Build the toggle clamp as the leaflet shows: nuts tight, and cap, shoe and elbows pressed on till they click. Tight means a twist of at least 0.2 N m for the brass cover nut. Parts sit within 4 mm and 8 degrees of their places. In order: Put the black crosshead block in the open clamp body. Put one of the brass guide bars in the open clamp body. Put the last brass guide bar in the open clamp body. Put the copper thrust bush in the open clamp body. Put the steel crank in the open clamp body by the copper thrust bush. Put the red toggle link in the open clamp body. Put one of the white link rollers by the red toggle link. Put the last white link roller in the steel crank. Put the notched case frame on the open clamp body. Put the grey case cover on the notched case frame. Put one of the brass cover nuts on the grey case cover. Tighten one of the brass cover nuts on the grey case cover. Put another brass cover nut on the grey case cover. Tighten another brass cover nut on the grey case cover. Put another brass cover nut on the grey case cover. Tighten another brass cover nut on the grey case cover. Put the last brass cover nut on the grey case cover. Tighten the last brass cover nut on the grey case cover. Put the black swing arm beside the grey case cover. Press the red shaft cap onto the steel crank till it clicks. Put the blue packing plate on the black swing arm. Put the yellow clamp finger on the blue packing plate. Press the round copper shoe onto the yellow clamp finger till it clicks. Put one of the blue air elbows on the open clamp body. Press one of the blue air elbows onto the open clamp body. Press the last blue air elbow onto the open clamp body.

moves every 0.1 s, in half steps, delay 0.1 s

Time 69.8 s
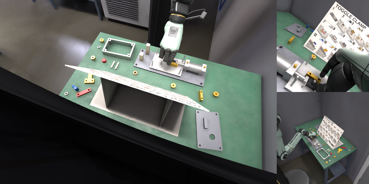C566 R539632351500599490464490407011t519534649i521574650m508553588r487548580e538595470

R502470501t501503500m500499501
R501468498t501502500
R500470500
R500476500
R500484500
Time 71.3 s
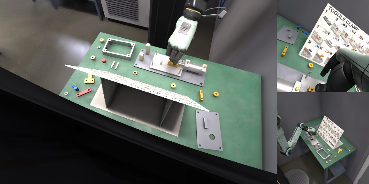C566 R547622343500600493443494418013t519534649i520578650m508552589r487548580e540596455

R539498461506532499500
R540498460506534499500
R538498459506534499500
R535500459504534498500
R533500462504534498500
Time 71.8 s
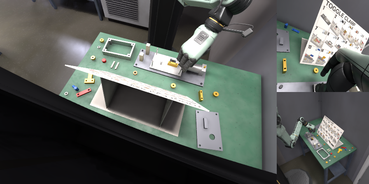C566 R557622332499600498419498441013t519534649i520578650m508552589r487548580e548592433

R531502466504534498500
R530506467501532498500
R525510466500532500500
R524512468500534500500
R527512468500534500500
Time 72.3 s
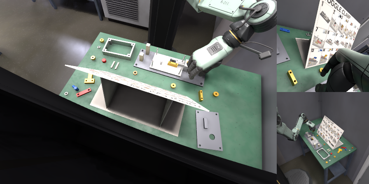C566 R565624323500600499406499467013t519534649i520578650m508552589r487548580e558584415

R527512468500534500500
R526510469500534500500
R524510471498532499500
R519512474500526497500
R513516482501518498500
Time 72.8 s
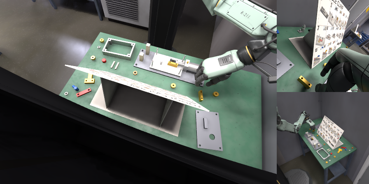C566 R572627314499600499400499500013t519534649i520578650m508552589r487548580e567571398

R507518490500510500500
R504518495
R501516498
R500510500
hold
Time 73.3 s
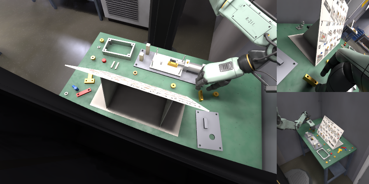C566 R574632311499600500400499509013t519534649i520578650m508552589r487548580e569565391

hold
hold
R500502500500502500500
R500508500
R501514498
R500520500
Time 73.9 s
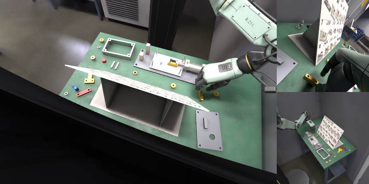C566 R574633311499600499400499510013t519534649i520578650m508552589r487548580e569564391

R500520500
R500520500
R500516500
R501510498498500499500
hold
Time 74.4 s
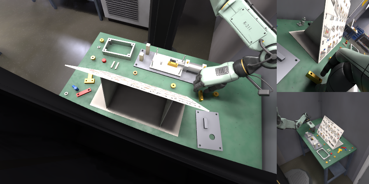C566 R574639311499600500400499510013t519534649i520578650m508552589r487548580e570563390

hold
hold
Rt500504500i500497500
Rt500506500i500496500
Ri500496500
Rt500505500i501496500
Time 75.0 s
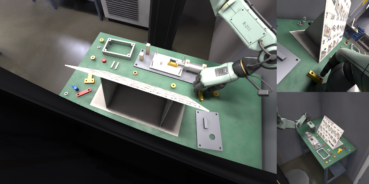C566 R574639311500600499400500510008t519537649i521576650m508552589r487548580e570563390

Rt500504500i501496500
Rt500504500i500496500
Rt500503500i500496500
Rt500502499i500498499
Rt501511496i502490496m500500498r500500498
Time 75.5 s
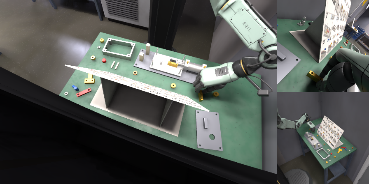C566 R574639311500600499400500510000t520543649i521571650m508552589r487548580e570563390

Rt502519493i503482493m500500496r500500496
Rt503523491i504478491
Rm500500496r500500496
Rm500500496r500500497
Rm500500496r500500497
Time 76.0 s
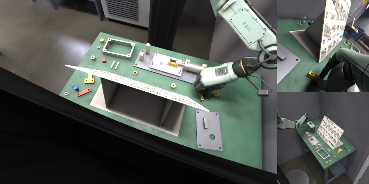C566 R574639311500600499400500510000t520546648i522568649m508552585r487548575e570563390

Rm500500496r500501497
R498498499
R497492500m500500496r500501497
R499484502
R498480503500498500500m500501497r500501497
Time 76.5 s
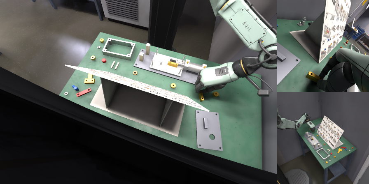C566 R574639311500600499400500510000t519546648i522568649m508553579r487549571e570563390

R494474508500492500500
R488468513500484500500
R481464518500478500500r499502499
R478466523502474501500
R474466525502470501500
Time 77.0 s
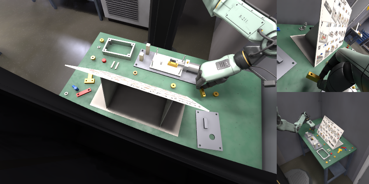C566 R571631314500600499400500499000t519546648i522568649m508554576r486551567e566572398

R471464528500466500500
R470466530500464500500
R470472533500464503500
R471480536500466503500
R470488540500466500500
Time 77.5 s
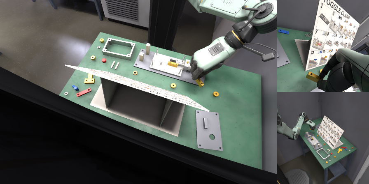C566 R565622321501600499405500470000t519546648i522568649m508554576r486552567e558584414

R471494543500466500500
R469496544499466502500
R469498544499466502500
R468500546499466502500
R468500546498464499500t505522491
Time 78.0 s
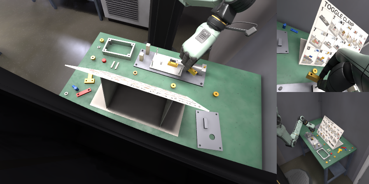C566 R556619333500600499420499440000t519546648i522568649m508554576r486552567e548592433

R469498544498466499500
R469498544499466502500
R471500543499468502500
R473504542500472500500
R479508542500478500500
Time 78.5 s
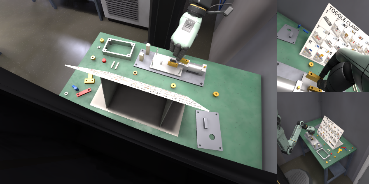C566 R547619347500600498447498415000t520546647i522569649m508554576r486552567e540596453

R484514538500486500500
R488520533
R491524528
R496524519
R497524510
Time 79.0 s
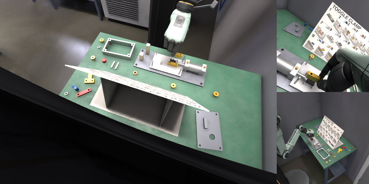C566 R543624357500600498457498410000t520546647i522569649m508554576r486552567e538596467

R498522506
R499520502
R500514500
R500506500
R500502500497498500500
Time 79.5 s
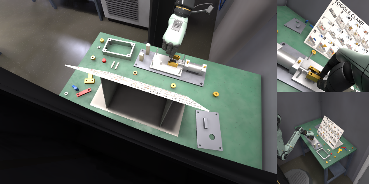C566 R542629359500600498457498410000t520546647i522569649m508554576r486552567e537595470

hold
R500500500500500500500
hold
hold
R499502502496502495500
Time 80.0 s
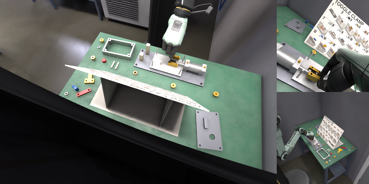C566 R542630358500600497457497410000t520546647i522569649m508554576r486552567e537595471

R500504503493504490500
R500504503494504491500
hold
hold
hold
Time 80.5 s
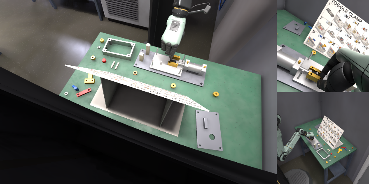C566 R542631359505600494455497411000t520546647i522569649m508554576r486552567e537595473

hold
Rt505521492
hold
hold
R500502500
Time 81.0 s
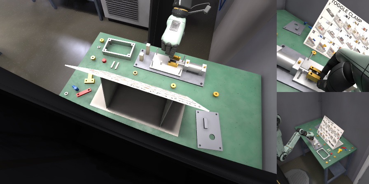C566 R542631359505600494455497411000t520546648i522568649m508554576r486552567e537595473

R500504500
R500506500
R500506500
R500506500
R500506500
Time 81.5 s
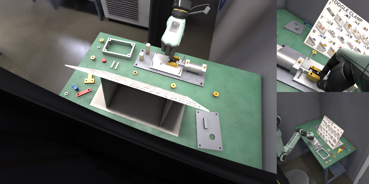C566 R542632358505600494455496411000t520546648i522568649m508554576r486552567e537595474

R500504500
hold
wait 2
Rt502511496i501489496
Rt499500500i500499500
Rt500499500i500501500
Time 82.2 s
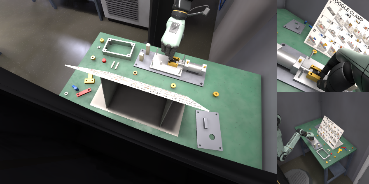C566 R542633358505600494455497411000t520546648i522569649m508554576r486552567e537595474

hold
Rt501500500i500501500
Rt501500500
Rt500499500i500501500
Rt500498500i500502500m500500501r500499501
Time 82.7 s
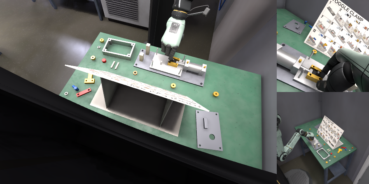C566 R542633358505600494455497411000t520543648i522571650m508554576r486552567e537595474

Rt499496500i499502500m500500502r500498506
Rm500499508
Rt499497500i499501500m500499506r501499506
R499498502m500497506r501499506
R499496502i500501500m500498505r500499506
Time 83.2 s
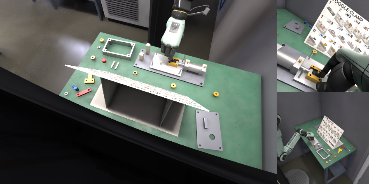C566 R542633358505600494455497411005t520539648i521573650m508553583r486550573e537595474

R499496502m500499504r500499504
R500494500
R500490500m500501502
R498482499r500500501
R495472496m500501501
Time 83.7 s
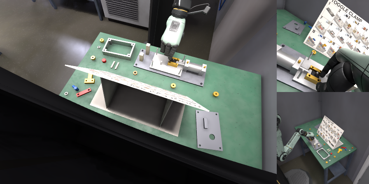C566 R542631359505600494455496411005t519539648i521574650m508551588r487549579e537595474

R496464495m500501501
R496462495
R496468495
R497480498
R498488499
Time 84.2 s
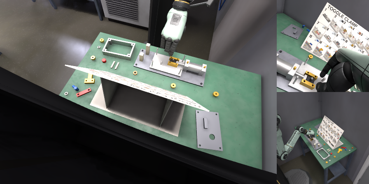C566 R541622358505600493455496411006t519538648i521574650m508552589r487549580e538595470

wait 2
R500500500
hold
R498500499500498500500
R494500498499494502500
R488498496500486503500
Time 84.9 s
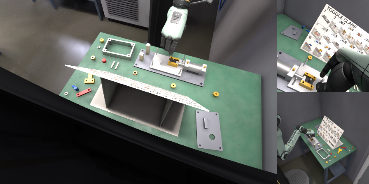C566 R541621357505600494455497411006t519538648i521574650m508552589r487549580e538595469

R483498492502478501500
R476498489502472501500
R473500490502468501500
R472498491500468503500
R470498490500468503500
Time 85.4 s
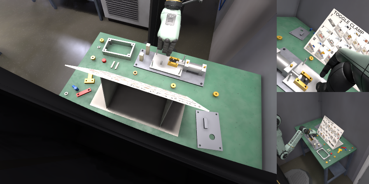C566 R536620356505600496474497404006t519538648i521574650m508552589r487549580e540596467

R471496488502466504500
R471496488502468504500
R471498488500468503500
R470500490502468501500
R470498490500466503500
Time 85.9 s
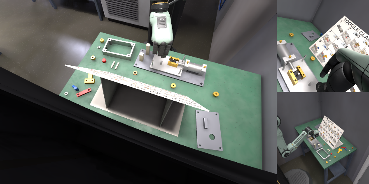C566 R528620353503600498505498400006t519538648i521574650m508552589r487549580e539596459

R471496488500466503500
R471500488502468504500
R471504488500468503500
R471508488499468502500
R468510489499468502500
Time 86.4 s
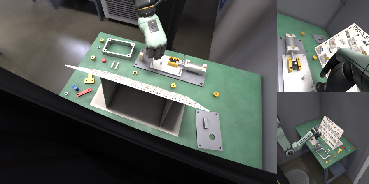C566 R518620350500600499540499408006t519538648i521574650m508552589r487549580e534595448

R468510489499466502500
R470510487497466500500
R470510487497468500500
R471510488499468502500
R471510488499468502500
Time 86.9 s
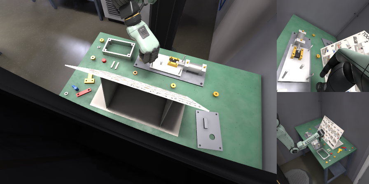C566 R509623347500600496567497426006t519538648i521574650m508552589r487549580e527593437

R470510490497468500500
R468508489497468500500
R470508487499466502500
R471510488499468502500
R474510491499472502500
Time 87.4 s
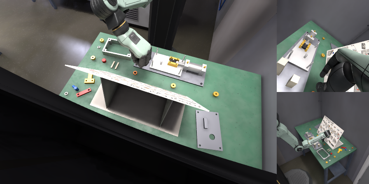C566 R502625344501600494586496449006t519538648i521574650m508552589r487549580e518588426

R479508492499476502500
R485504494499484502500
R492502497499492502500
hold
hold
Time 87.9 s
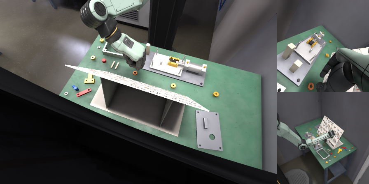C566 R495628341501600493595497469006t519538648i521574650m508552589r487549580e512584419

R500500500500500500500
hold
Rt500498501i499503501
Rt500488503i498515503
Rt500471503i498531502
Rt500460500i499537499
Rt501466498i500534496
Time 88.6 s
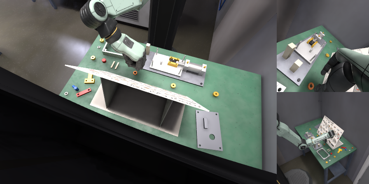C566 R495628341501600493595497470028t519525651i519591653m508552590r487549580e512584419

Rt501476496
hold
hold
hold
hold
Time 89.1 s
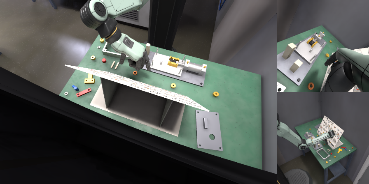C566 R495628341501600493595497470082t520488648i519624649m508552590r487549580e512584419

R500502500t500503501i500492502
R500504500t500507501i500489501
R498508499t500510501i500487501
R498510499t499510500i500489500
R500512497t499510500i500490500
R500514497t500510500i500490496
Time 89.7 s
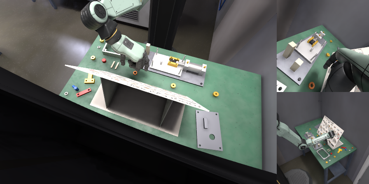C566 R495629341501600493595497470067t520496649i520611650m508552590r487549580e512584419

R500514497t500510500i500490490
R498512499t500510496i501491485
R500512500t500511489i502491485
R501514498t501510484i502491491
R500514497t502508484
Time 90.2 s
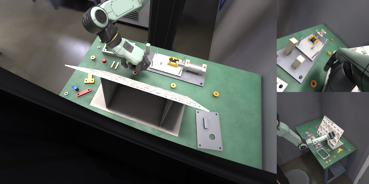C566 R495633341501600493595497470041t520513647i521593637m508552590r487549580e512584419

R500514497t502508490
R501512498t501507496i500496500
R501512498t500503499
R498512499i500498500
R498512499t500501500
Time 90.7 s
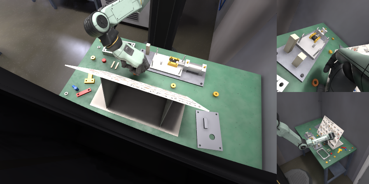C566 R495637340501600493595497470022t522527629i523583631m508552590r487549580e512584419

R500512500t501500500i500499499
R500512500t501503500i501497499m500500499r500500499
R500512500t500501500i500500499m500501500r500499500
R500512500t500501500i500499500r500499500
R499512502t500501500i500502501m500500501
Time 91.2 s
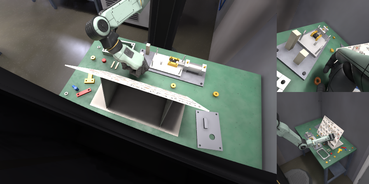C566 R495640340501600493595497470020t522528629i523581630m508552589r487549580e512584419

R499510502
R500506500t500501500i500501500r500501500
R500504500
hold
hold
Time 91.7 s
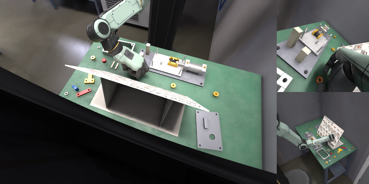C566 R495643340501600493595497470019t522530629i523583630m508553590r487548580e512584419

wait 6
R502502501
R503504500
R501508498
R500512500
R500514500500498500500
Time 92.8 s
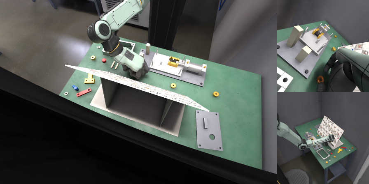C566 R495644340501600493595497470019t522530629i523582630m508552590r487549580e512584419

R502512501
R502508501
R499504502
hold
R500500500
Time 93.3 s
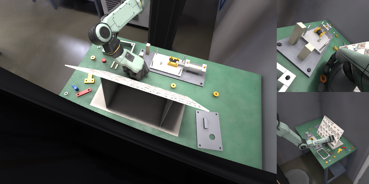C566 R495647340501600493596497471019t522530629i523582630m508552590r487549580e512584419

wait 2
Rt500502500i500498500
Rt500505500i500495500
hold
Ri501495500
Rt500502500i501495500
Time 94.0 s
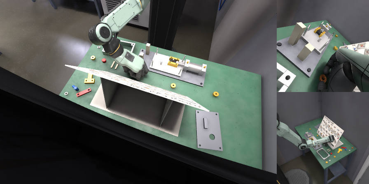C566 R495647340501600493595497470012t523534629i523578630m508552590r487549580e512584419

Ri501495500
Rt499502500i500495500
Rt500503500i500495500
Rt500500499i500499500
Rt500502498i500498498m500500498r500500498
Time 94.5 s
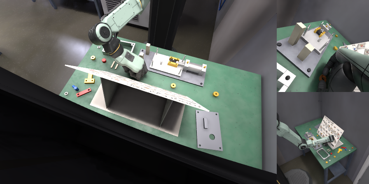C566 R495647340501600493595497470007t522536629i524572631m508552590r487549580e512584419

Rt501503498i501497498m500499496r500500496
hold
Rt501504499i501496498m500500496r500500496
Rt500504499m500500496r500500497
R500496500m500500496r500500497
